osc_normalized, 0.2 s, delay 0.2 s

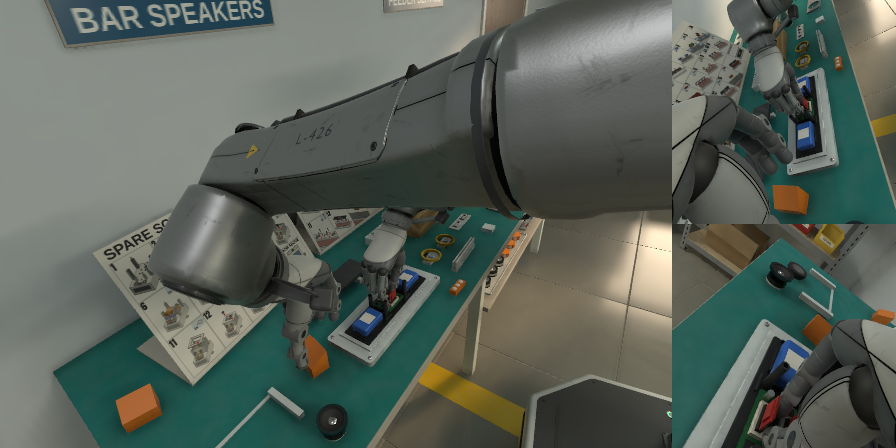R 592 199 45, -1 4 -100, 20 98 4, 2, tips 16 37 134, 17 64 135, 7 47 80, -11 44 71. L 567 486 217, 0 0 -100, -21 98 0, 66, tips 12 -10 134, 26 -92 135, 7 -92 135, -11 -44 71. Base. Camera 347 744 565, 48 -73 -49, -86 -49 -11

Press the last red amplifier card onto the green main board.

[0.001, -0.002, 0.025, 0.000, 0.000, 0.000, 0.85, -0.007, -0.026, 0.001, -0.004, 0.028, -0.002, 0.000, 0.000, 0.000, 0.000, 0.000, 0.000, 0.000, 0.000, 0.000, 0.000, 0.000, 0.000, -0.28, 0.000, 0.000, 0.000, 0.000, 0.000, 0.000, 0.000, 0.000, 0.000, 0.000, 0.000, 0.000, 0.000, 0.000, 0.000]
